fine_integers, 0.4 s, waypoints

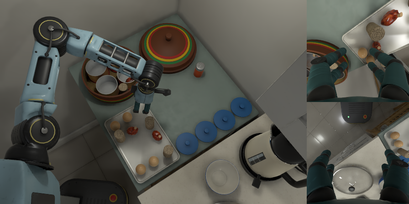R 348 16 1098, 0 0 -100, 0 100 0, 112, tips 19 -66 131, 19 66 131, -19 66 131, -19 -66 131. L 302 460 977, -19 -6 -98, 5 -100 5, 48, tips 18 32 131, 19 -32 131, -19 -32 131, -19 32 131. Base. Camera 382 92 1898, -3 38 -93, 100 8 0
34813,1642,109837,-5,-31400,45,11170,1857,-6584,13116,1857,6568,13122,-1857,6568,13122,-1857,-6568,13122,30195,46044,97714,30740,659,-3003,4780,1838,3193,13125,1857,-3207,13091,-1857,-3185,13088,-1857,3197,13105,0,0,0

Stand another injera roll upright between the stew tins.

34822,1647,109833,0,-31402,17,11170,1857,-6583,13117,1857,6567,13123,-1857,6567,13123,-1857,-6567,13123,32551,40745,98344,31007,1273,-4038,4781,1837,3223,13083,1857,-3239,13082,-1857,-3194,13081,-1857,3243,13088,-8,9,-3
